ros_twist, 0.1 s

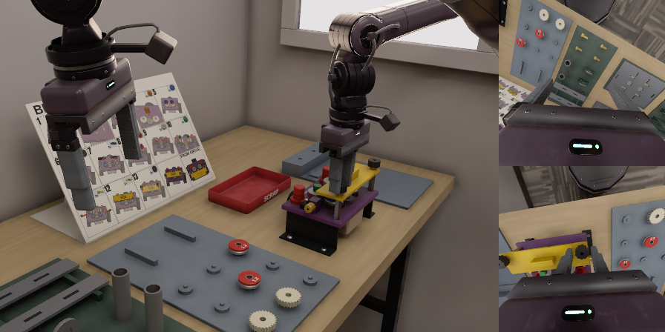R 442 -206 141, -1 0 -100, 7 100 0, 34. L 523 286 304, -4 -14 -99, -36 92 -11, 110. Base. Camera 85 652 541, 51 -77 -38, -82 -57 3

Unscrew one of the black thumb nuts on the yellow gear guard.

right_twist: {linear: {x: 0.000, y: 0.000, z: 0.000}, angular: {x: 0.00, y: 0.00, z: 0.16}}
right_gripper: {position: 0.020}
left_twist: {linear: {x: 0.000, y: 0.000, z: 0.000}, angular: {x: 0.00, y: 0.00, z: 0.00}}
left_gripper: {position: 0.110}
cmd_vel: {linear: {x: 0.000, y: 0.000}, angular: {z: 0.00}}
